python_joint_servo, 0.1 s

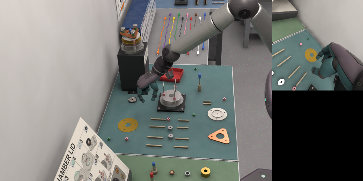R joints -20 41 -19 92 61 22 -64, 645 111 150, -1 0 -100, 93 36 0, 15, tips 15 26 124, 15 68 125, 6 44 74, -10 40 66, -21 39 60. Torso joints 754. Base. Camera 308 1378 1180, 23 -77 -60, -97 -23 -8
arm.servo_j([-0.344, 0.717, -0.324, 1.597, 1.057, 0.387, -1.114])
arm.gripper.move(0.015)
arm.move_thumb(0.015, 0.026, 0.124)
arm.move_index(0.015, 0.068, 0.125)
arm.move_middle(0.006, 0.044, 0.074)
arm.move_ring(-0.010, 0.040, 0.066)
arm.move_little(-0.021, 0.039, 0.060)
torso.move(0.754)
base.move(0.000, 0.000, 0.000)

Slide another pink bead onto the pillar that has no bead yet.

arm.servo_j([-0.420, 0.836, -0.352, 1.470, 1.035, 0.367, -0.986])
arm.gripper.move(0.016)
arm.move_index(0.015, 0.069, 0.125)
